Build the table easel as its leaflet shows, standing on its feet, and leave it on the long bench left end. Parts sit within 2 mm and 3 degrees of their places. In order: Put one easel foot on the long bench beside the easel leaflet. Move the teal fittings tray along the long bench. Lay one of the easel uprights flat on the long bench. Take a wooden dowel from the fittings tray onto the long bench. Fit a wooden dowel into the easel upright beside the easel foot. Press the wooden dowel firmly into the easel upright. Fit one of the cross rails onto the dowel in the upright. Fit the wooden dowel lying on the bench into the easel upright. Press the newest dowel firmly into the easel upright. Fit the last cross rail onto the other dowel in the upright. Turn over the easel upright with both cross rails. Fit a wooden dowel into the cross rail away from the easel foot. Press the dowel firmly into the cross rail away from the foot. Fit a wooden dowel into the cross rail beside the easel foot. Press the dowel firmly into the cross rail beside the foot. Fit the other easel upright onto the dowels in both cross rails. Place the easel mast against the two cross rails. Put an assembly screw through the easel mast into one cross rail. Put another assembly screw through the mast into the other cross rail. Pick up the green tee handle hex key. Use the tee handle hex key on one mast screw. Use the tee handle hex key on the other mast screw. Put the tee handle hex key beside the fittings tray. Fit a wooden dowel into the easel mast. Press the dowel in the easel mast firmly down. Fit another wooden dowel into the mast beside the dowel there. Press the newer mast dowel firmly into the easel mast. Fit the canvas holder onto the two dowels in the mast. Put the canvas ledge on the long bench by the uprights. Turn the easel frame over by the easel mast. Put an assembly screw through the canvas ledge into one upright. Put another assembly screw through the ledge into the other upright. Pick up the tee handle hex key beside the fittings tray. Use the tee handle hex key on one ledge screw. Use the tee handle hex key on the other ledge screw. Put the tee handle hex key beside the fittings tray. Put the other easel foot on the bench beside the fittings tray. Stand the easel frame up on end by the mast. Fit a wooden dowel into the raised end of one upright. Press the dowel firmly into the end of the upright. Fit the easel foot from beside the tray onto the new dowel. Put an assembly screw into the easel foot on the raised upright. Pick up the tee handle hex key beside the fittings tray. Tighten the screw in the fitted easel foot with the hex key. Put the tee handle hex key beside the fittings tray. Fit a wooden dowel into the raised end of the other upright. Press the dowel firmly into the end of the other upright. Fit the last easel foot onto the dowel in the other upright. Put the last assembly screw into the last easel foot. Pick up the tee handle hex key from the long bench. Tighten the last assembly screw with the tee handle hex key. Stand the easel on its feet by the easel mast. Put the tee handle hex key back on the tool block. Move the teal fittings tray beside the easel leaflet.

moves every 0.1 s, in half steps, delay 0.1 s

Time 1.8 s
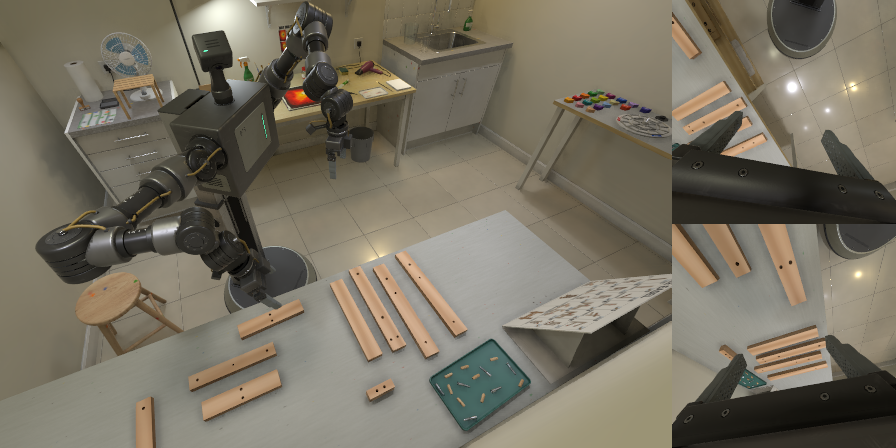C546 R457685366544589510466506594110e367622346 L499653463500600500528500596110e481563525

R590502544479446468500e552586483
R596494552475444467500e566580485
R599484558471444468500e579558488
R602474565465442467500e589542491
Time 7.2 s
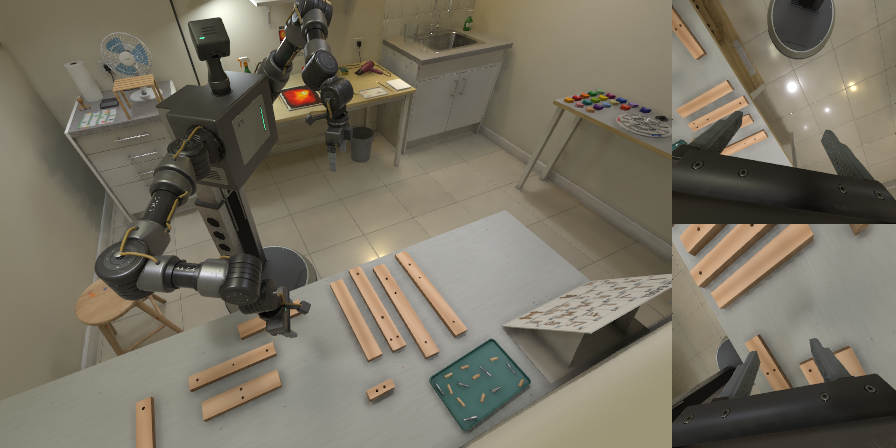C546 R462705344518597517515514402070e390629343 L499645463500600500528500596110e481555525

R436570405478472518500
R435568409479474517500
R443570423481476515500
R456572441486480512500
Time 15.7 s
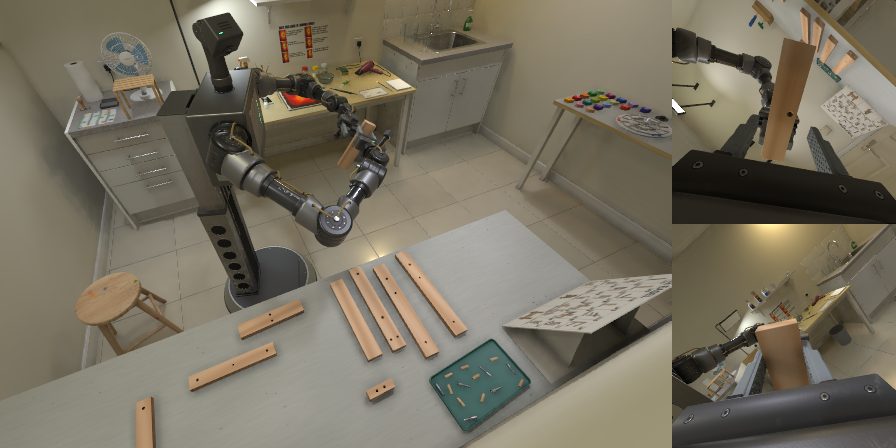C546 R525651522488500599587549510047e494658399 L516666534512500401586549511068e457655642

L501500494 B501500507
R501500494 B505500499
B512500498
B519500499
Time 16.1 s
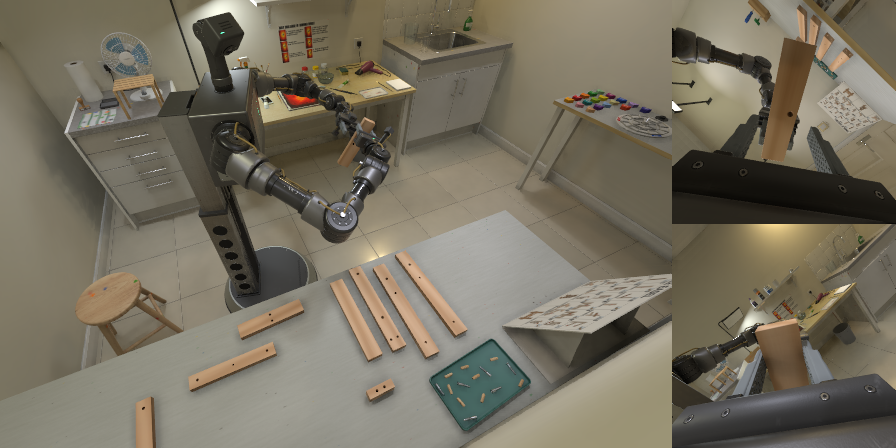C546 R526651525486500599587549512047e499658403 L516666536514500401586549513068e453655645

B525500500
B530500500
B537500500
L500500498 B542500499
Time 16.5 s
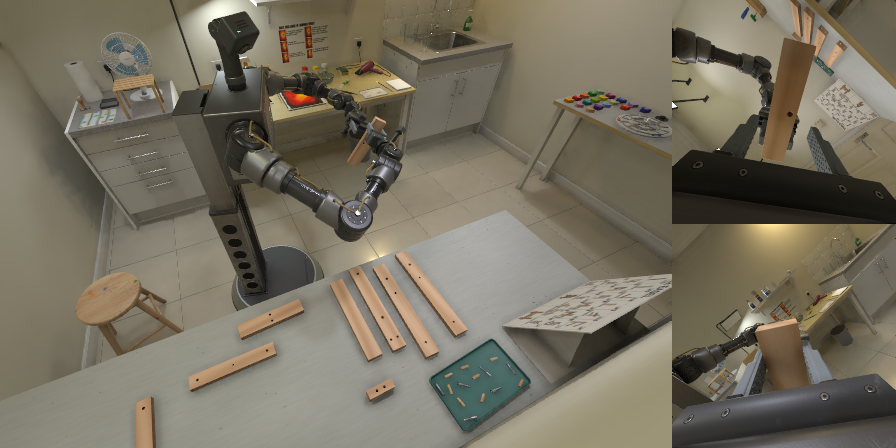C546 R538651527486500599586549512047e509658404 L528666538514500401586549512068e464655646

B547500499
B552500500
R502500500 B557500500
B561500499
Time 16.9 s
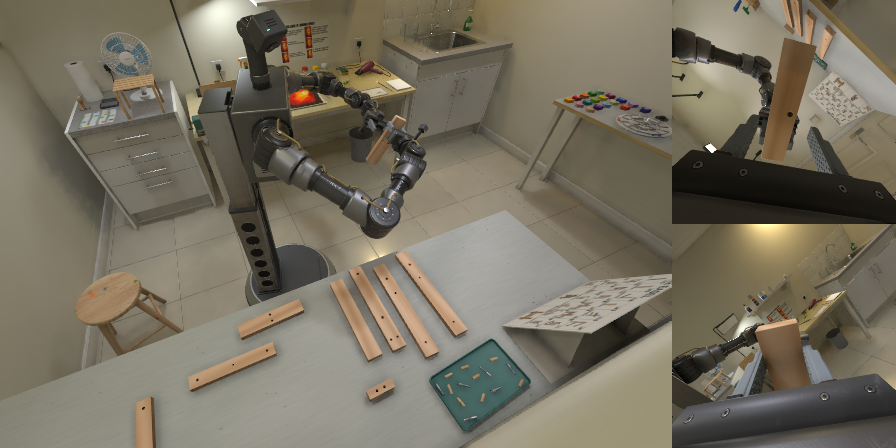C546 R559651529486500599586549512047e529658407 L549666541514500401586549512068e484656649

B564500499
B566500500
B568500500
B570500499
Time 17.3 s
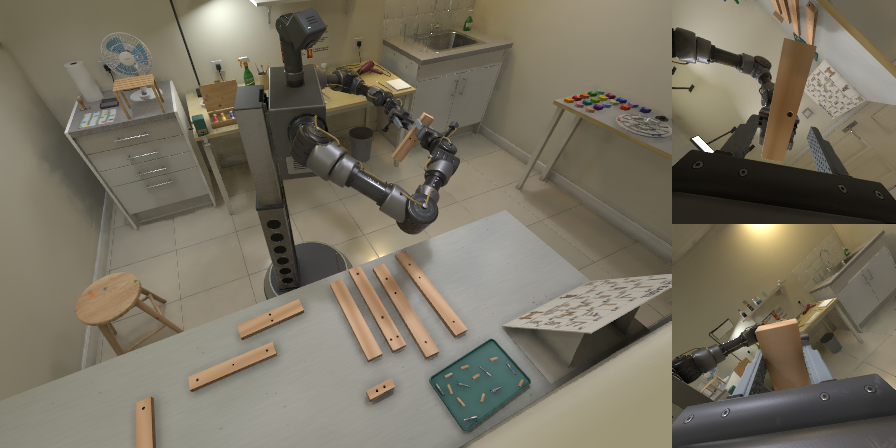C546 R592651533486500599586549512047e564658411 L582666545514500401586549512068e519656654

B572500499
B572500499
B572500499
B573500499
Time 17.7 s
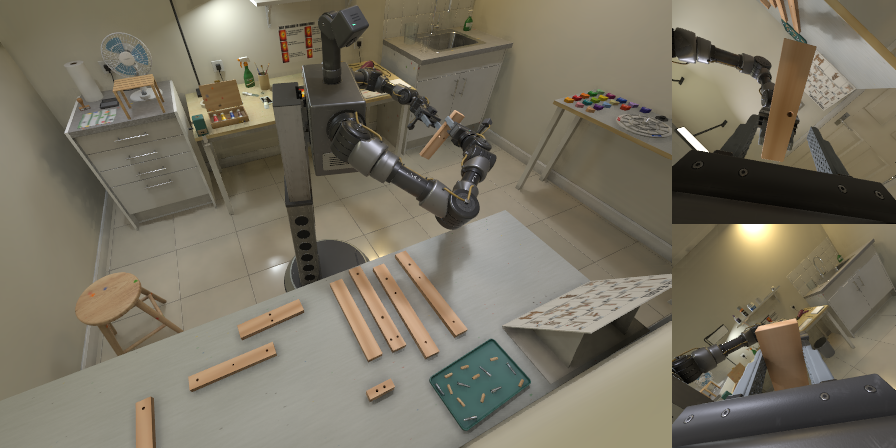C546 R623651537486500599586549512047e595658415 L613666549514500401586549512068e551656658

B572500500
B568500500
B567500499
B563500499
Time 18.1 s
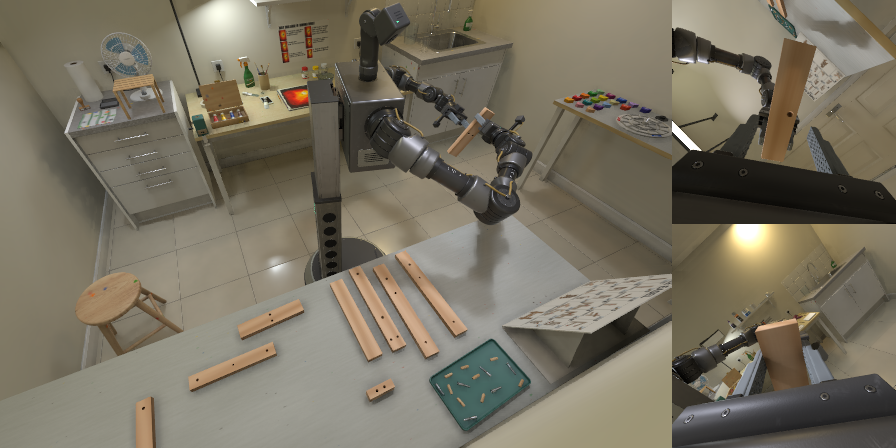C546 R650651541486500599586549512047e618658418 L640666553514500401586549512068e574656661

B560500499
B556500500
B551500500
B546500500
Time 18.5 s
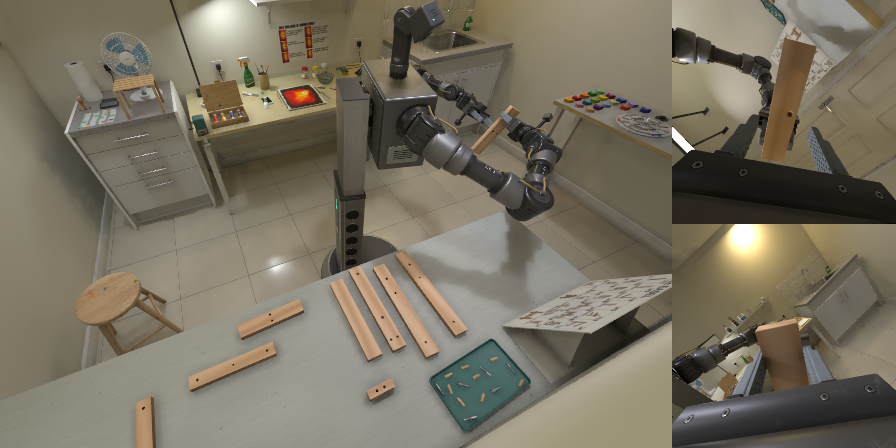C546 R679652545487500599586549512047e650658423 L669667556513500401586549512068e606656665

B542500499
B536500499
B530500500
B524500500
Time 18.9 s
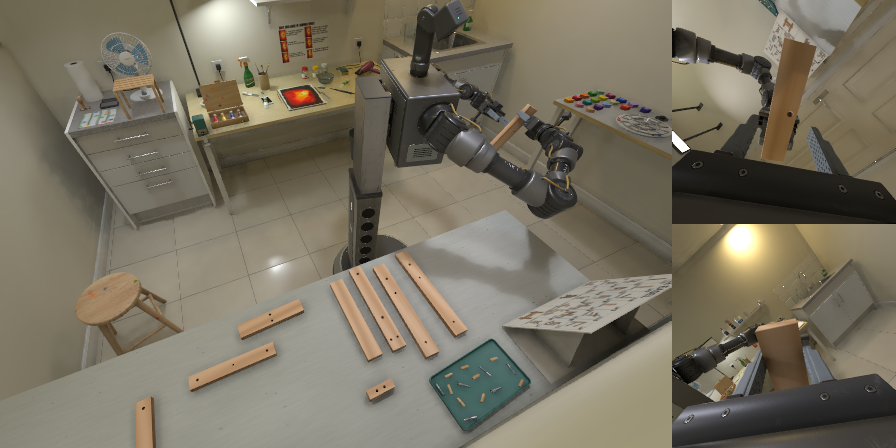C546 R693651546487500599586549511047e663658424 L683666558513500401586549512068e620656667

B518500500
B511500500
B504500500
B501500497
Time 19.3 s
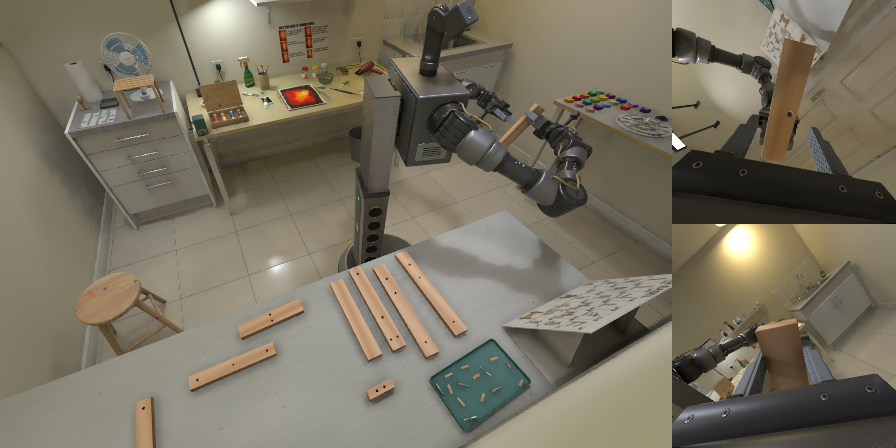C546 R700652547487500599586549511047e671658425 L690667559513500401586549512068e628655668

B500500492
B500500485
B500500478
B500500472
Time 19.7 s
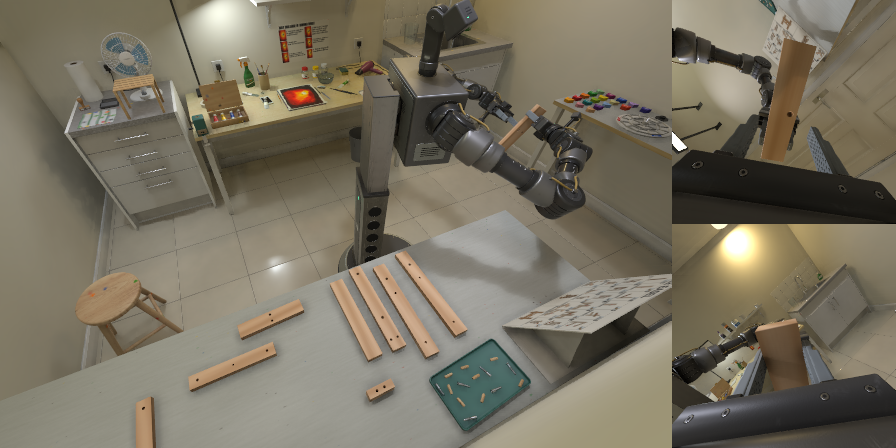C546 R700651542491500600587549508047e667658421 L691666554509500400587549508068e634656665

B500500465
R498498498 L498498498 B500500459
B500500454
B500500450
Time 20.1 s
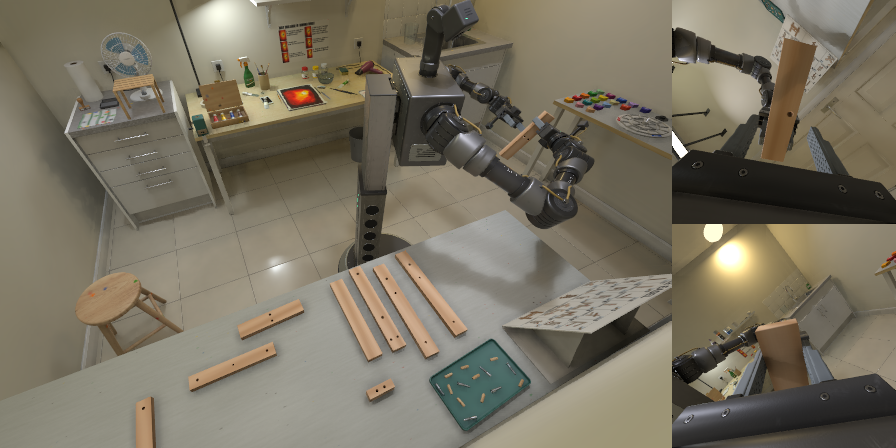C546 R701651528501500600587549499047e657658413 L693666541499500400587549499068e645656659

R498500498 L500500498 B500500444
R498498498 B500500440
B500500435
R498498498 B500500431
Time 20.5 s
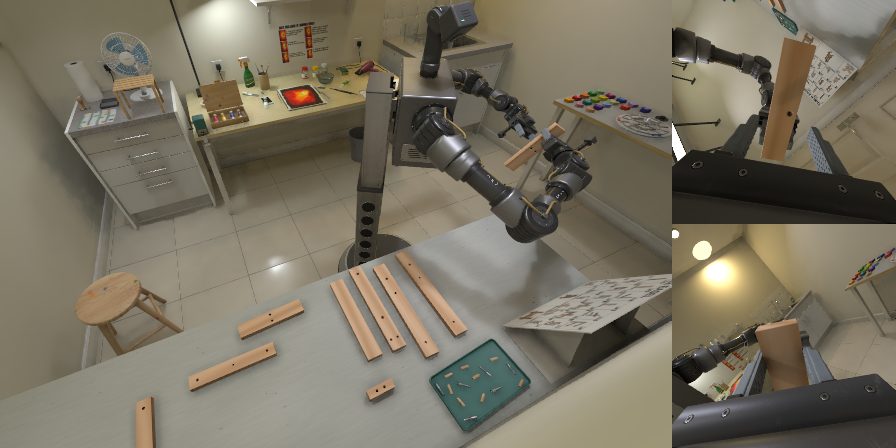C546 R698651501521500598585549481047e630658396 L693666515479500402585549482068e672656639

B500500426
B500500423
B500500423
B500500420
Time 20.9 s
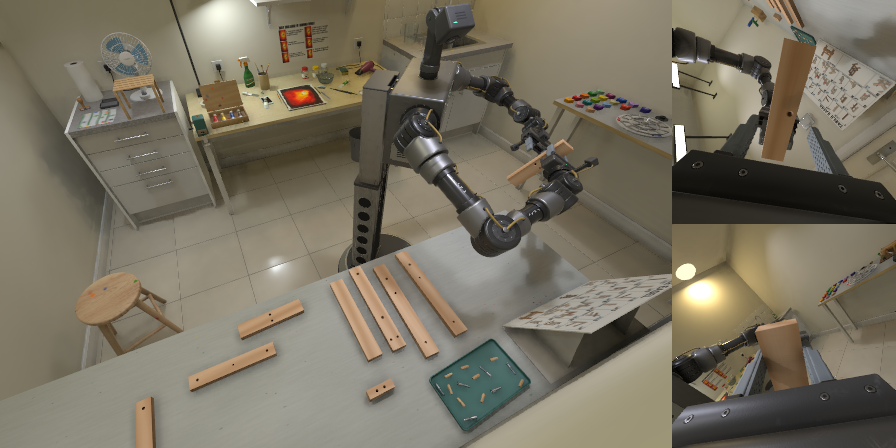C546 R688651471543500590579549462047e597658385 L686666487457500410579549462068e695656611

L498498500 B500500419
B500500416
B500500415
L496500499 B500500416
